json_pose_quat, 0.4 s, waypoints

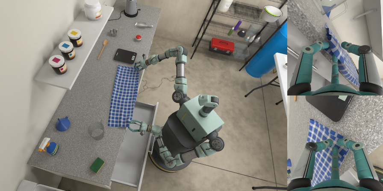R 97 -777 948, 46 -49 -74, -51 54 -67, 16, tips 0 -16 147, 14 8 146, -14 8 146. L 447 -293 924, 71 -70 4, -3 3 100, 38, tips 0 27 147, 23 -14 147, -23 -14 147. Camera 765 154 2348, -34 -38 -86, -84 53 10
{"right": {"position": [0.097, -0.777, 0.948], "rotation": [0.130, -0.345, 0.868, -0.334], "gripper": 0.016, "thumb": [0.000, -0.016, 0.147], "index": [0.014, 0.008, 0.146], "middle": [-0.014, 0.008, 0.146]}, "left": {"position": [0.447, -0.293, 0.924], "rotation": [0.665, 0.639, 0.268, 0.278], "gripper": 0.038, "thumb": [0.000, 0.027, 0.147], "index": [0.023, -0.014, 0.147], "middle": [-0.023, -0.014, 0.147]}}

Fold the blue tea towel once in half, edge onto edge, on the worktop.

{"right": {"gripper": 0.017, "index": [0.014, 0.008, 0.147], "middle": [-0.014, 0.009, 0.147]}, "left": {"position": [0.448, -0.296, 0.928], "rotation": [0.664, 0.641, 0.269, 0.277], "index": [0.024, -0.013, 0.147], "middle": [-0.023, -0.013, 0.147]}}
